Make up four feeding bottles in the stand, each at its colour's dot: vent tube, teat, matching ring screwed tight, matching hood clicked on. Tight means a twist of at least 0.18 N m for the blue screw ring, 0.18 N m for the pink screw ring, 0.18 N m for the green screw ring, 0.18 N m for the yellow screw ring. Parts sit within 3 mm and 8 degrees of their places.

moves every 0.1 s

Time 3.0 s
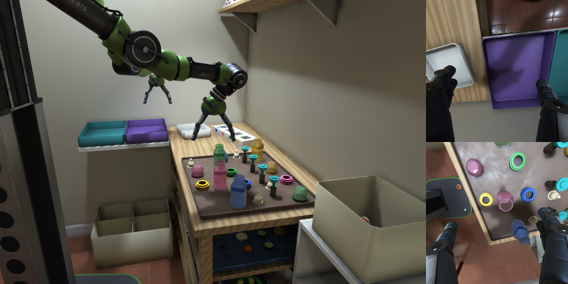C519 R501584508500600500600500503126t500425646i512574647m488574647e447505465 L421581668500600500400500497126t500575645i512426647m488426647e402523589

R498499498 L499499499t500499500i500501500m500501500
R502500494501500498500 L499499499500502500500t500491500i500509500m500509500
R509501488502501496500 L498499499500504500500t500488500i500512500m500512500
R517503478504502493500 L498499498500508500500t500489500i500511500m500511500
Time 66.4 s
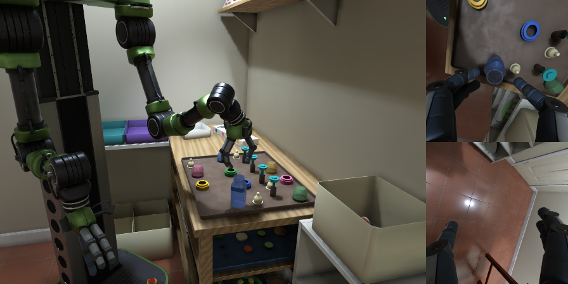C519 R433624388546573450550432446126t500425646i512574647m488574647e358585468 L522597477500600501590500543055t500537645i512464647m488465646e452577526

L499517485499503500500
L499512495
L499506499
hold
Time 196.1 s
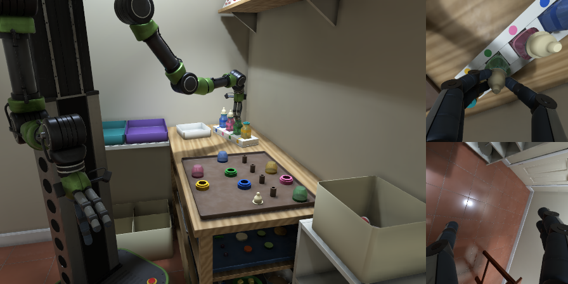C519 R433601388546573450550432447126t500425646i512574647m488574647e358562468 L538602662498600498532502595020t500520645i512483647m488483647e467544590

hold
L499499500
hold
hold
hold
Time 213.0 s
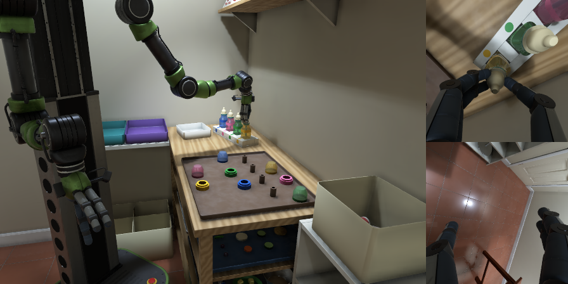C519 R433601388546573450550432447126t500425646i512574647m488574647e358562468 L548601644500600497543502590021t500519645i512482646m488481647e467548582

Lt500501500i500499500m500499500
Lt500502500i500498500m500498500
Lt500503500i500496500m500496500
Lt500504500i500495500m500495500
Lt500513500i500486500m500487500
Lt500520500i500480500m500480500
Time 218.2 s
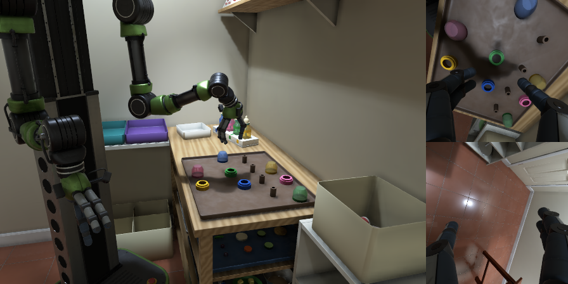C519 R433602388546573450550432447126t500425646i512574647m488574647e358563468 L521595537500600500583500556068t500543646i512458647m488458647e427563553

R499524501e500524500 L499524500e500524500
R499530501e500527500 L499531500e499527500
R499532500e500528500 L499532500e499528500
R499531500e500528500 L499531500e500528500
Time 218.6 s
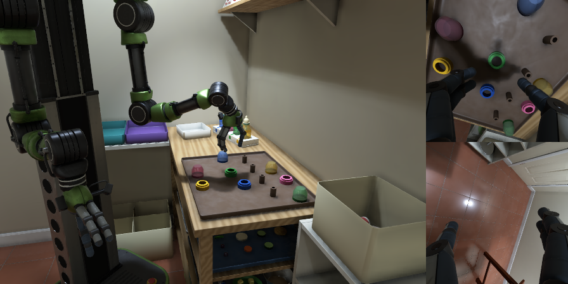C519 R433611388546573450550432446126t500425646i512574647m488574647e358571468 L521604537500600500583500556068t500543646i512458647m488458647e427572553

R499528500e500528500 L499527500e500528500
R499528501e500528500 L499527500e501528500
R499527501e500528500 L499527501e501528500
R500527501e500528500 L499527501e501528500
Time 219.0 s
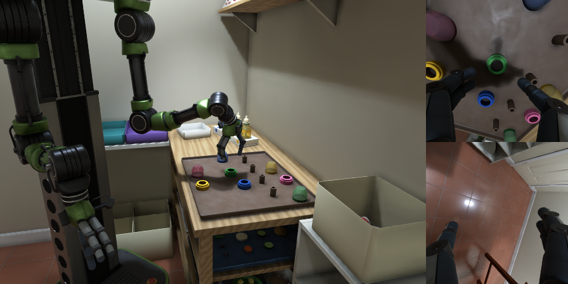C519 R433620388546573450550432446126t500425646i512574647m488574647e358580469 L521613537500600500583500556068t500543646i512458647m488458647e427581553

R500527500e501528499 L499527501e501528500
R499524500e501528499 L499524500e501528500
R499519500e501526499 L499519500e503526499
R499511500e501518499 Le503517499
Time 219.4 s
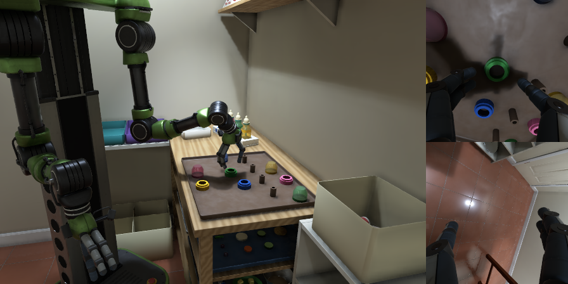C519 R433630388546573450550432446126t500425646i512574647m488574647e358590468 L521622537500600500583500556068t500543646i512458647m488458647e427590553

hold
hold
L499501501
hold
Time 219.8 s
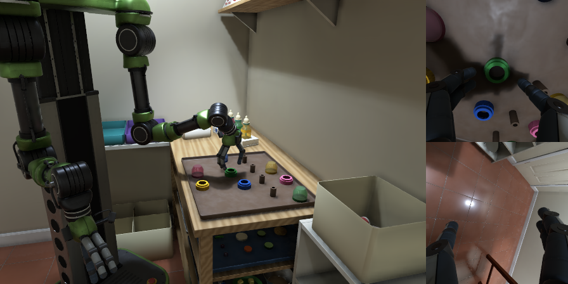C519 R433631388546573450550432446126t500425646i512574647m488574647e358592468 L521623537500600500583500556068t500543646i512458647m488458647e427592553

hold
hold
L499503501
L499506501
L499512502
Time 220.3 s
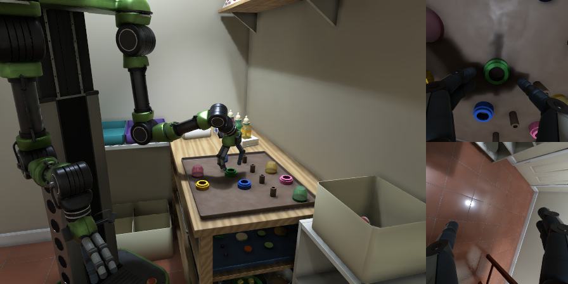C519 R433631388546573450550432446126t500425646i512574647m488574647e358592468 L521624538500600500583500556068t500543646i512458647m488458647e427592553

L499516502500500501500
L499517501
L499516501
L499514501
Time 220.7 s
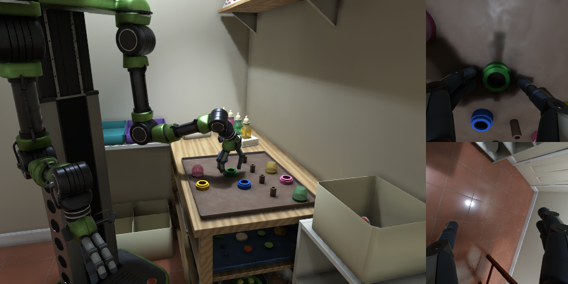C519 R433631388546573450550432446126t500425646i512574647m488574647e358592468 L521630538499600500583501556068t500543646i512458647m488458647e426592554

L499510501
L499506500
hold
hold
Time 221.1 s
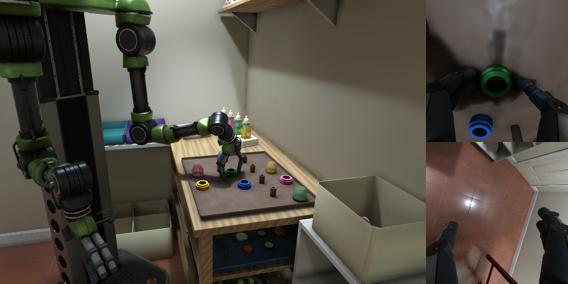C519 R433631388546573450550432446126t500425646i512574647m488574647e358592468 L521633538499600500583501556068t500543646i512458647m488458647e425592554

hold
Lt500496500i500504500m500504500
Lt500495500i500505500m500505500
Lt500495500i500505500
Lt500495500i500505500m500505500
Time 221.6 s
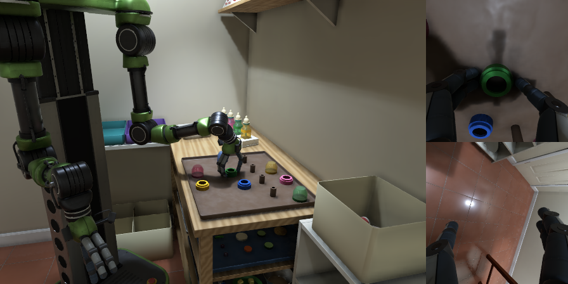C519 R433631388546573450550432446126t500425646i512574647m488574647e358592468 L521633538499600500583500556060t500539646i512462647m488461647e425592554

Lt500495500i500505500m500505500
Lt500495500i500505500m500505500
Lt500495500i500505500m500505500
Lt500495500i500505500m500505500
Lt500495500i500505500m500506500
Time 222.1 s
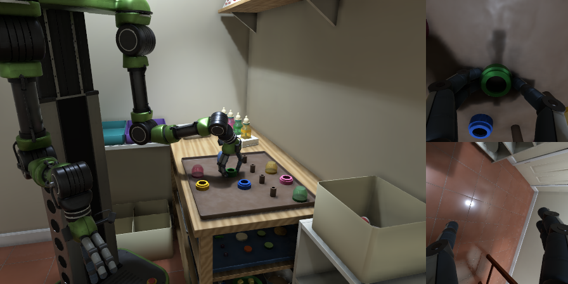C519 R433631388546573450550432446126t500425646i512574647m488574647e358592468 L521633538499600500583500556048t500533646i512468647m488468647e425592554

Lt500497499i500502499m500503499
Lt500491497i500507498m500507498
Lt500484495i500511497m500512497
Lt500483495i500512497m500513497
Lt500484496i500513497m500514497
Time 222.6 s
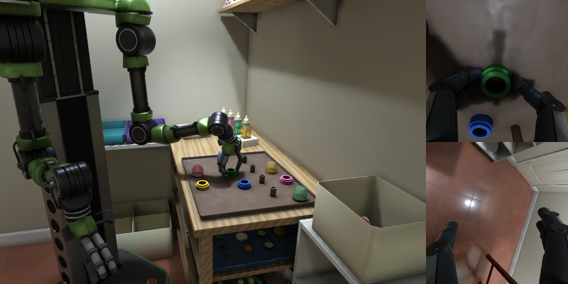C519 R433631388546573450550432446126t500425646i512574647m488574647e358592468 L521633538499600500583500556045t500531644i512469646m488468647e425592554

hold
hold
L499490501
L500479502
L500463503
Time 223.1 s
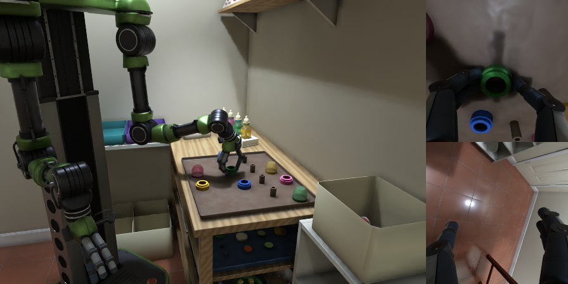C519 R433631388546573450550432446126t500425646i512574647m488574647e358592468 L521629538499600500583500556045t500531644i512469646m488468647e426592554

L500453505500499500500
L499451517500494500500
L499457530500487500500
L499467542500482500500
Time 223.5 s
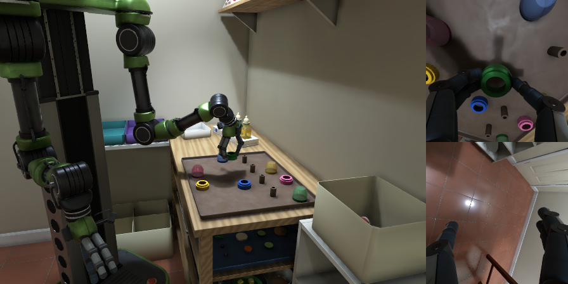C519 R433631388546573450550432446126t500425646i512574647m488574647e358592468 L521615543500600500579500561045t500531644i512469646m488468647e430592553

L501476547500479500500
L502481550500478501500
L502482551501477501500
L502482551501477500500
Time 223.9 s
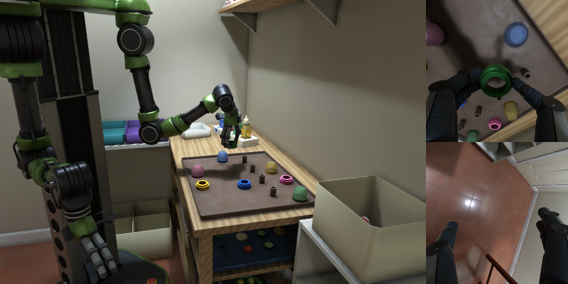C519 R433631388546573450550432446126t500425646i512574647m488574647e358592468 L522607561499600499559501580045t500531644i512469646m488468647e435592553

L502483552501477500500
L503482552501477500500
L503482552501477500500
L503482554501477500500
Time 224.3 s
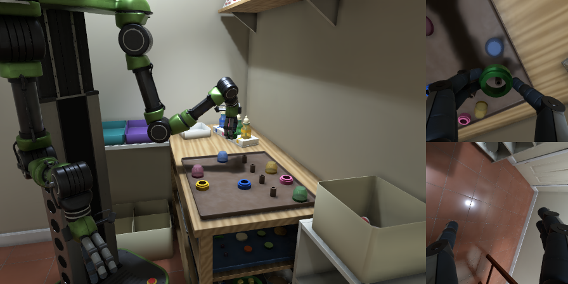C519 R433631388546573450550432446126t500425646i512574647m488574647e358592468 L523601578500600500536500593045t500531644i512469646m488468647e442591555

L502483555500477500500
L502482557500478500500
L503482559501478500500
L503482561501478500500
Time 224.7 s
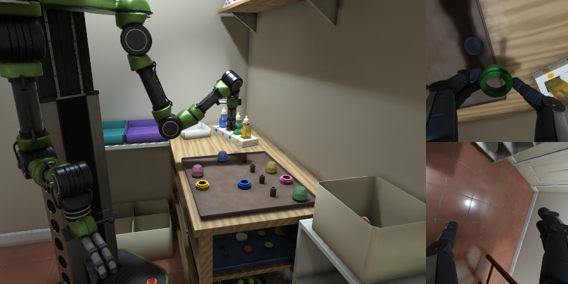C519 R433631388546573450550432446126t500425646i512574647m488574647e358592468 L524596595500600499514501599045t500531644i512469646m488468647e452588561

L504481562501477500500
L505482562501478500500
L506483562501478500500
L508486562501479500500
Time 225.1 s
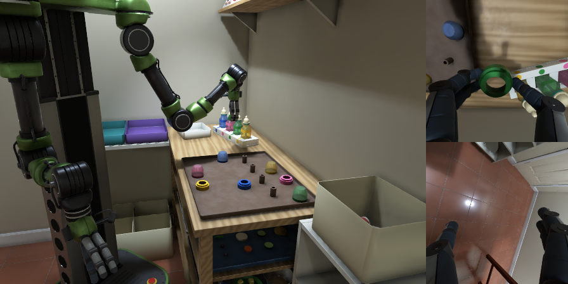C519 R433631388546573450550432447126t500425646i512574647m488574647e358592468 L527591615500600500488500599045t500531644i512469646m488468647e463583570

L509488562500480500500
L512490562500481500500
L513492562501481500500
L514495562501482500500
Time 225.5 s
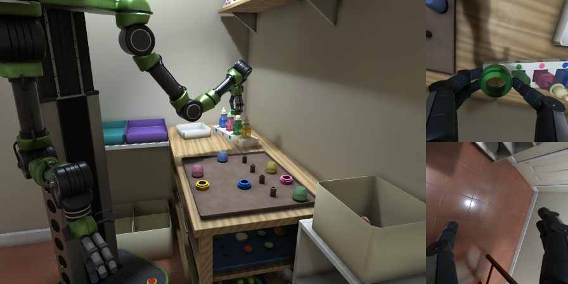C519 R433631388546573450550432447126t500425646i512574647m488574647e358592468 L532588639499600499463501593045t500531644i512469646m488468647e472574582

L514497561501483499500
L514500560501484499500
L513505556501485499500
L509517541501489499500
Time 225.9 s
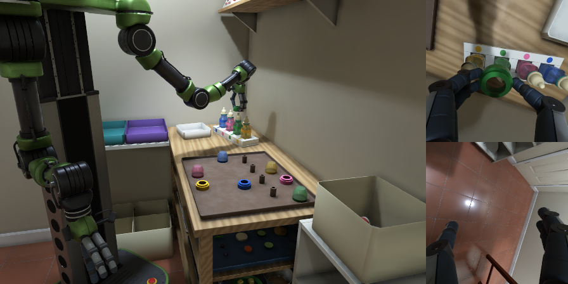C519 R433631388546573450550432447126t500425646i512574647m488574647e358592468 L537589659500600499447500585045t500531644i512469646m488468647e480562595

L504529523
L501533508
L499528502
L499518500
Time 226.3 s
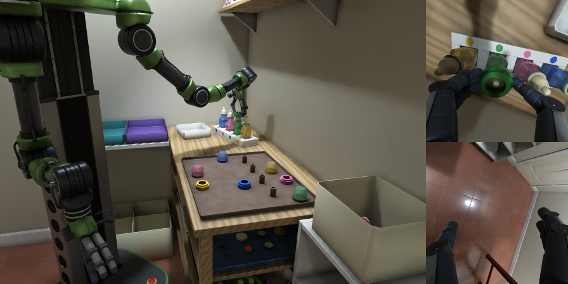C519 R433631388546573450550432446126t500425646i512574647m488574647e358592468 L538599662500600500444500583045t500531644i512469646m488468647e480560597

hold
hold
hold
hold
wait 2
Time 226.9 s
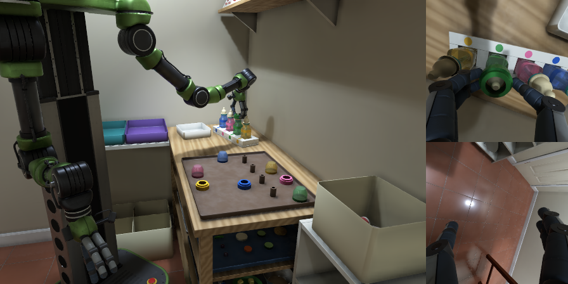C519 R433631388546573450550432447126t500425646i512574647m488574647e358592468 L538600662500600500444500583045t500531644i512469646m488468647e480561597

hold
L498498499
hold
L498498499
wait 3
L498500500
L498501499
L498501499499499499500
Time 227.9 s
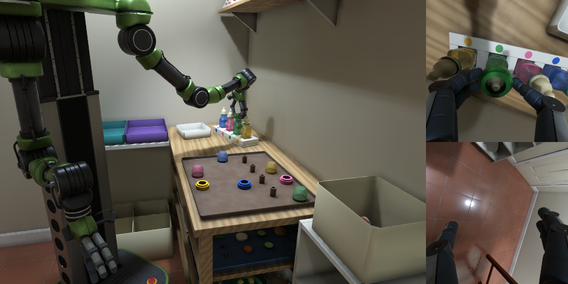C519 R433631388546573450550432447126t500425646i512574647m488574647e358592468 L538600662500600500444500583045t500531644i512469646m488468647e480561597

L499501499
L498501500
L499502500500500500500
L499502499
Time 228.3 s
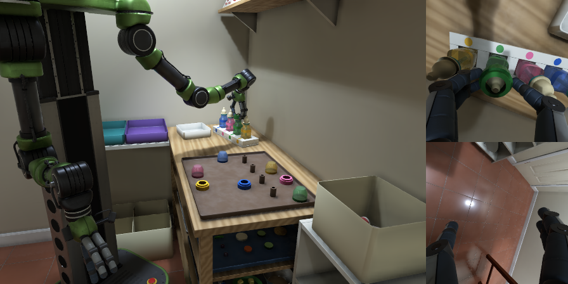C519 R433631388546573450550432447126t500425646i512574647m488574647e358592468 L538601662501600499443501582045t500531644i512469646m488468647e480561597

L499502499
L499502499
L499503500
L499504499
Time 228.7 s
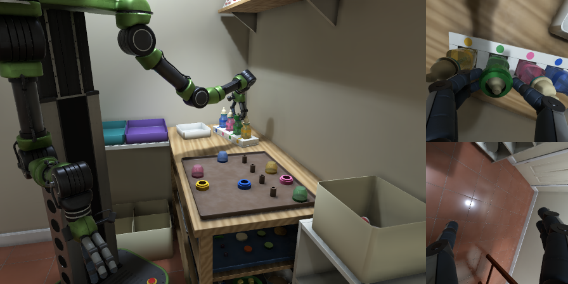C519 R433631388546573450550432446126t500425646i512574647m488574647e358592468 L538602662501600499443501582045t500531644i512469646m488468647e480561596

L499499500
hold
hold
hold
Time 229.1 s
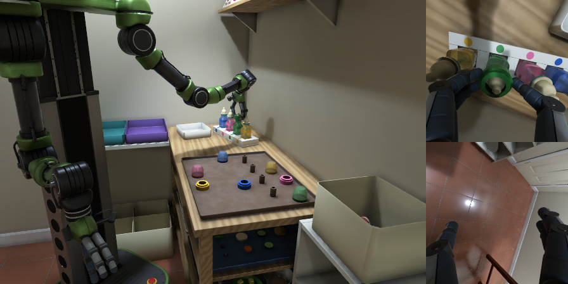C519 R433631388546573450550432447126t500425646i512574647m488574647e358592468 L538602662501600499443501582045t500531644i512469646m488468647e480561597

L498499499t500486497m500515496
hold
hold
L498499500500500499500
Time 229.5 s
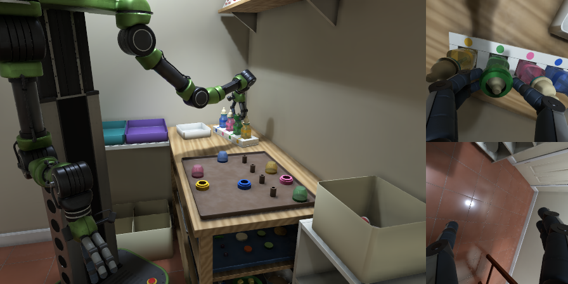C519 R433631388546573450550432447126t500425646i512574647m488574647e358592468 L538602662501600499443501582045t500531645i512470646m488469646e480562596

L498498500
L498498501500500498500
L497498501500500498500
L497499501500500498500
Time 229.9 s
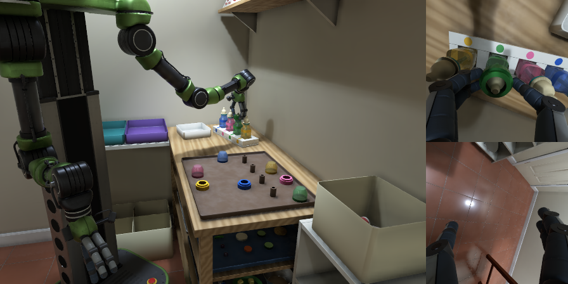C519 R433631388546573450550432447126t500425646i512574647m488574647e358592468 L538602662502600499443502582045t500531645i512470646m488469646e479562596

L498500500
hold
L499500499
L499501499
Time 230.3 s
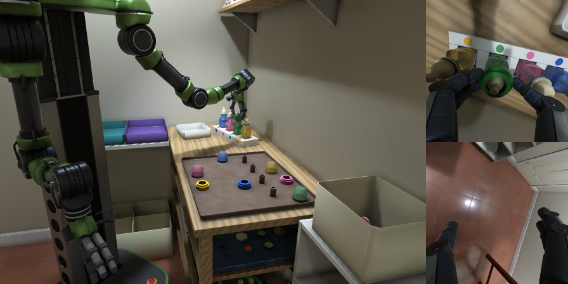C519 R433631388546573450550432447126t500425646i512574647m488574647e358592468 L537602662503600499443502582045t500531645i512470646m488469646e478563596

L499502499
L499503499
L499499500
hold
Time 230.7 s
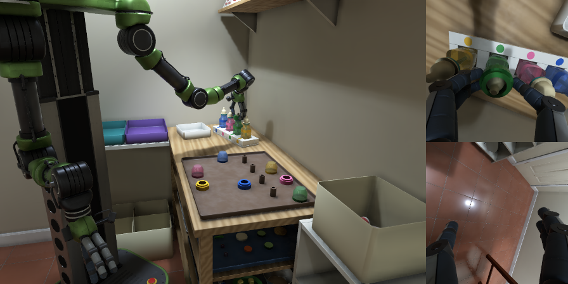C519 R433631388546573450550432446126t500425646i512574647m488574647e358592468 L537602662503600499444503582045t500532645i512470646m488469646e478563596

hold
hold
hold
hold
